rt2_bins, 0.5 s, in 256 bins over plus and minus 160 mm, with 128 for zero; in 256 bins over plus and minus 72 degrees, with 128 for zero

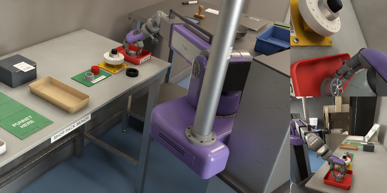R 713 -186 27, 24 -20 -95, 65 76 0, 29, tips 15 22 122, 24 67 123, 6 66 123, -8 29 64, -17 31 57. Base. Camera -555 883 776, 63 -59 -51, -63 -77 12

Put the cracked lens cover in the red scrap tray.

0 128 128 129 128 128 127 165 127 119 130 129 134 129 128 135 130 128 128 129 128 128 128 128 128 128
